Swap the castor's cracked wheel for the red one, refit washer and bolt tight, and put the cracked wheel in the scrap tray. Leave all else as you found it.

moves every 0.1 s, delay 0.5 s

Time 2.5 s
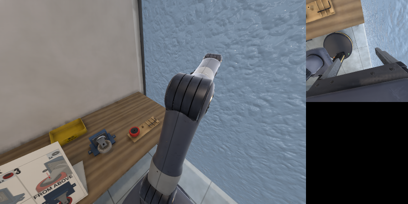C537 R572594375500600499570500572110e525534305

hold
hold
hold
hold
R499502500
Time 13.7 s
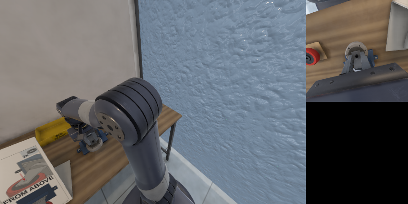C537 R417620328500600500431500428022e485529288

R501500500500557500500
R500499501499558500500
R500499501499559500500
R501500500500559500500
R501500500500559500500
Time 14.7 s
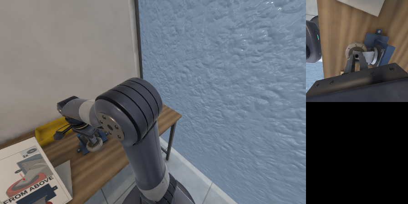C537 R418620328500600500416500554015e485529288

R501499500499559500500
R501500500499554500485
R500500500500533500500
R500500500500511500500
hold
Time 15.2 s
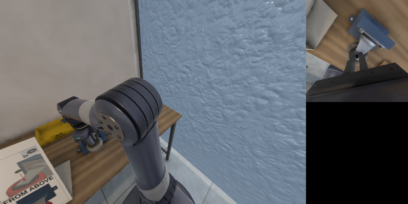C537 R418620328500600500513500599015e485529288

R500500500500496500500
R500500500500475500500
R500499500500453500500
R500499500500442500500
R500499500500440501500
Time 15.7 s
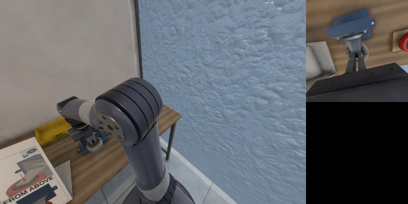C537 R418620328500600500569500572009e485529288

R500499500500441501500
R500499500501441501500
R500499500501441501500
R500499500500441500500
R500499500500441500500
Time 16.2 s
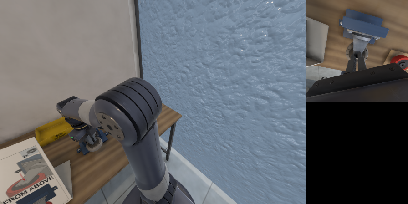C537 R418620328501600500506500600008e485529288

R500499500500441501500
R500499500500441501500
R500499500501441501500
R500499500501441501500
R500499500500446501500
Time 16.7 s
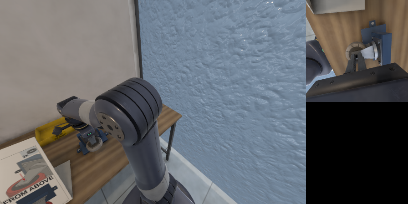C537 R418620328501600500412501548008e485529288

R501499500500466501500
R501499500500489501500
hold
hold
hold
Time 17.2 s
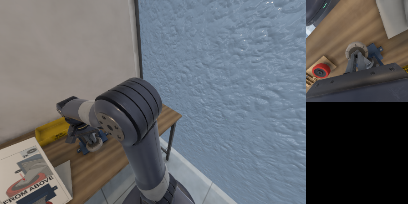C537 R418620328500600500418501442008e485529288

hold
hold
R501499499
hold
hold
R501499499500500500514
R501499499500500500506
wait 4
R500500500499513500500
R500500501499537500500
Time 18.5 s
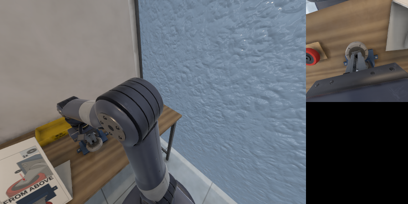C537 R418620328500600501431500428008e486529288

R501500501500553499500
R501499500500558499500
R501499500500559500500
R501499500500558500500
R501500500499559500500
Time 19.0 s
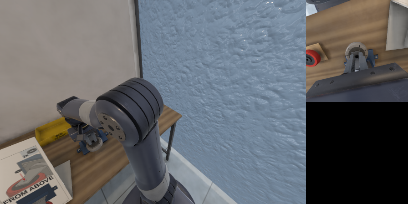C537 R418620328500600500420500440014e485529288

R500500500499559500500
R500500500500558500500
R501499500500558500500
R501499500499559500500
R501500500499558500500
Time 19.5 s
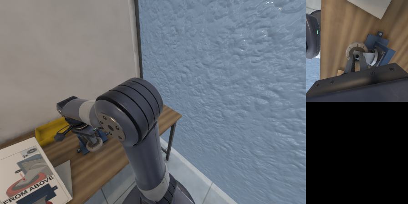C537 R418620328500600500410500545014e485529288

R500500500500558499500
R500500500500559499500
R501500500499560500500
R501499500499559500500
R501499501500558500500
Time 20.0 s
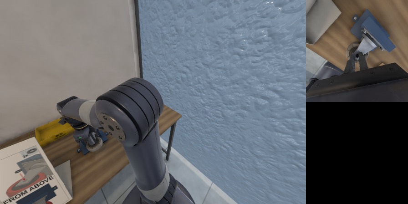C537 R418620328500600500500500600014e485529288

R501500500500559500500
R501500500500558500500
R500499500500560500500
R500499500499559500500
R501500500499558500500
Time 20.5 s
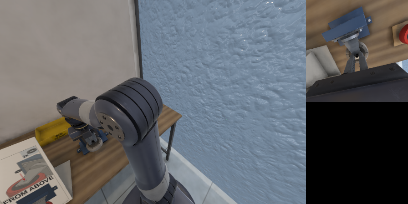C537 R418620328500600500590500543014e485529288

R501500501500558500500
R500499500500558500500
R500499500500558500500
R501500500500558500500
R501500500500546500485
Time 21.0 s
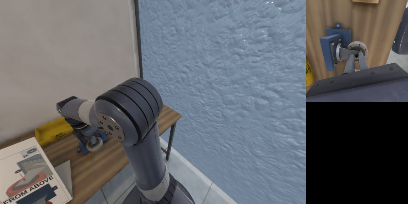C537 R418620328500600499578500437014e485529288

R501499500500521500500
hold
hold
R500499500500486500500
R500499500500463500500
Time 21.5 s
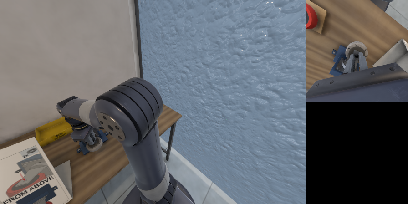C537 R418620328500600500480500402013e485529288

R500499500500447500500
R500499500500442500500
R500499499500442501500
R500499499500442501500
R500499499500441501500
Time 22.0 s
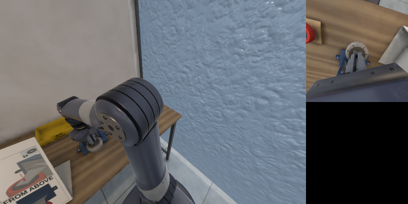C537 R418620328500600500486500401008e485529288

R501499499500441500500
R501499499500442500500
R501499499500441500500
R501499499500441500500
R501499499500442500500
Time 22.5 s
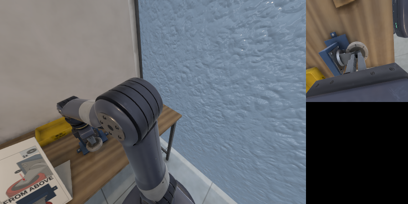C537 R418620328500600500582500443008e485529288

R501499499500441500500
R501499499500442500500
R501499499500441500500
R501499499500440500500
R501499499500442500500
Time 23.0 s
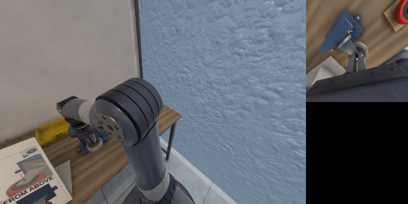C537 R418620328500600500587500549008e485529288

R501499499500441501500
R501499500500441501500
R501499500500441500500
R501499500501442500500
R501499500501441501500
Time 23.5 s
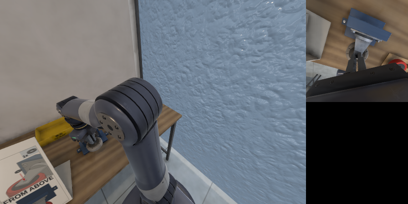C537 R418620328500600500494500600008e485529288

R501499500500441501500
R501499500500441500500
R501499500501441500500
R501499500501441501500
R501499500500454501500
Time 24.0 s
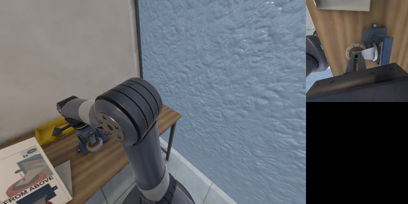C537 R418620328500600500408500539008e485529288

R501499500500479500500
hold
hold
R500499500500500500514
R500499500500500500507
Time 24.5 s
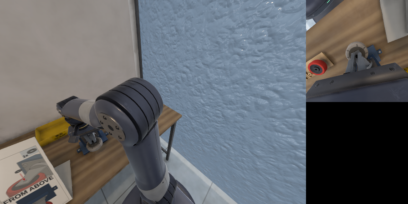C537 R418620328500600500424500435008e486529288

hold
R501500500
R501500500500504500500
R501500500500525500500
R501499500499547500500
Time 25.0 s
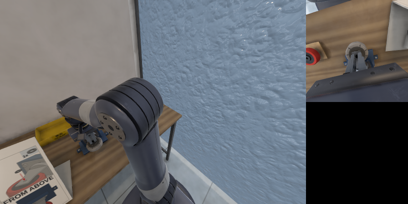C537 R418620328500600500431500427018e485529288

R501499500499558500500
R501500500500559500500
R500500500500558499500
R500500500499558499500
R501500500500558500500
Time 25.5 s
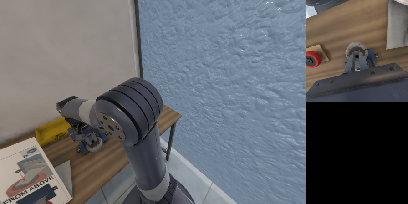C537 R418620328500600500415500448015e485529288

R501499500500559500500
R501499500500559500500
R501500501499560500500
R500500500499559500500
R500500500500558500500
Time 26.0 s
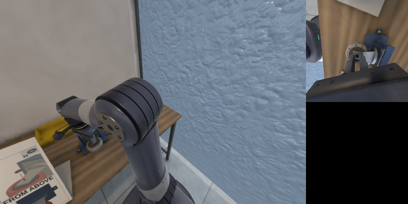C537 R418620328500600500416500554015e485529288

R501500500500559500500
R501499500499558500500
R500499500499559500500
R500500500500558500500
R501500500500559500500
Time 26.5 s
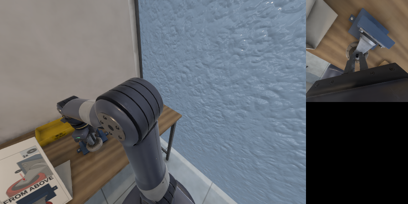C537 R418620328500600500512500599015e485529288

R501500500499558500500
R501500500499558500500
R501500501499560500500
R501499500500559500500
R500499500500558499500
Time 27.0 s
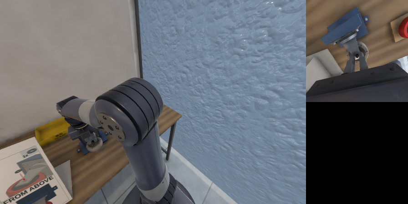C537 R418620328500600500595500532015e485529288

R500500500500559500500
R501500500500559500500
R501499500499559500500
R500500500499555500485
R500500500500534500500
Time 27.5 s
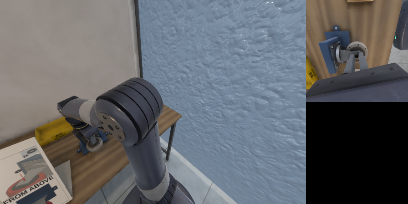C537 R418620328500600500571500429015e485529288

R501500500500512500500
R501499499500502500500
R501499500500496500500
R501499500500474500500
R501499500500452500500
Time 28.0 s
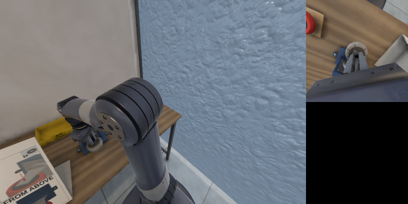C537 R418620328500600500474500404011e485529288

R501499499500443500500
R501499499500442501500
R501499499500442501500
R501499499501442500500
R501499499501442500500
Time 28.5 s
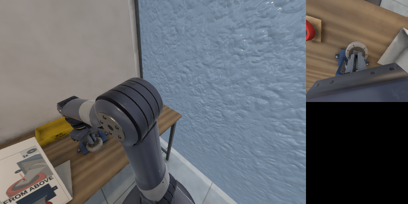C537 R418620328500600500496500400009e485529288

R501499499500442500500
R501499499499441500500
R501499499500441500500
R501499499500441500500
R501499499500441500500
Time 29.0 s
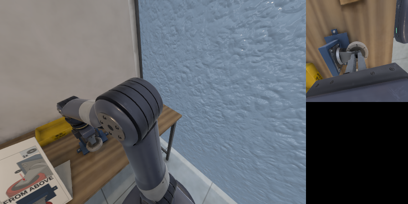C537 R418620328500600501588500452009e485529288

R501499499500442500500
R501499499500441500500
R501499499500441500500
R501499499500442500500
R501499500500442500500
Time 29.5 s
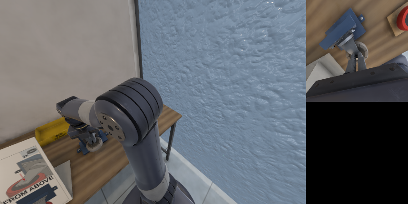C537 R418620328500600500581500558009e485529288

R501499500500442500500
R501499500500442500500
R501499499500441501500
R501499499500441501500
R501499499501441500500
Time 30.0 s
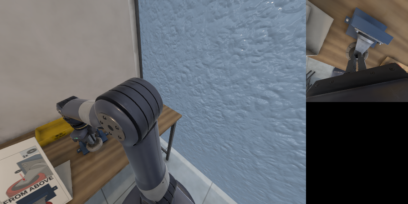C537 R418620328500600500483500598008e485529288

R501499500501441500500
R501499500500441501500
R501499499500442501500
R501499499500445500500
R501499499500466500500
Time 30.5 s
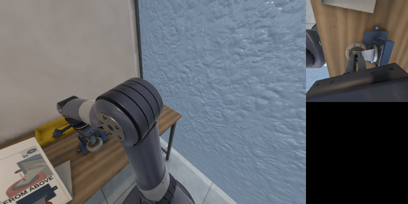C537 R418620328500600500404500528008e485529288

R501499500500489500500
hold
hold
R501499500500500500515
R501499499500500500506
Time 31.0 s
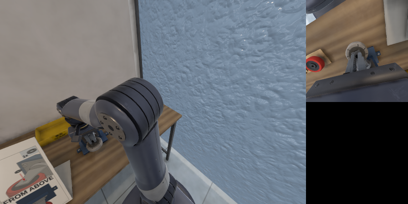C537 R418620328500600500428500431008e485529288

hold
hold
R500500501500504500500
R500500501500525500500
R501499500500547500500
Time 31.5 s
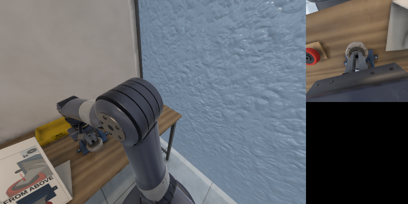C537 R418620328500600500431500428014e486529288

R501499500499556500500
R501500500499558500500
R500500500500559500500
R500499500500558500500
R501499500499559500500
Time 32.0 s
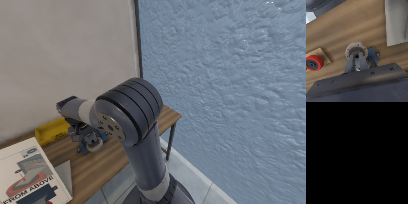C537 R418620328500600500409500458014e486529288

R501500500499559499500
R501500500500559499500
R500500500500558500500
R501499500500559500500
R501499501499559500500
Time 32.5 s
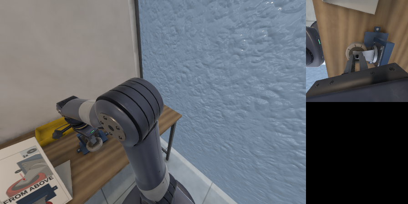C537 R418620328500600500422500563014e486529288

R500500500499558500500
R501500500500559500500
R501500500500558500500
R501499500499559500500
R500500500499558500500
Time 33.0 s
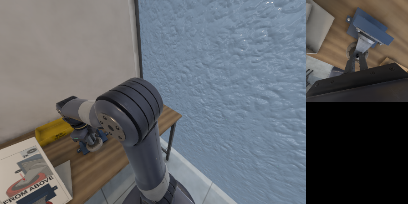C537 R418619328500600500523500597014e485529288

R500500500500559500500
R501500500500559500500
R501499500499558500500
R501499500499559500500
R500499501500558500500
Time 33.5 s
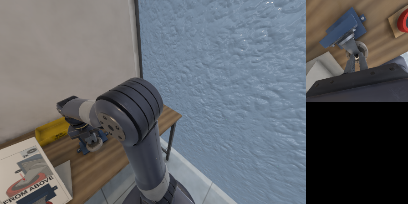C537 R418620328500600500598500522014e485529288

R500500500500559500500
R501500500500559500500
R501500500499558500500
R501499500499554500485
R501499500500534499500
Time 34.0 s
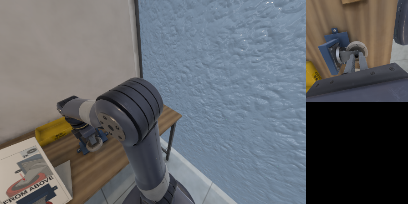C537 R418620328500600500562500422014e485529288

R500499500500512500500
R500500500500502500500
R500500500500495500500
R500500500500474500500
R500499500500453501500
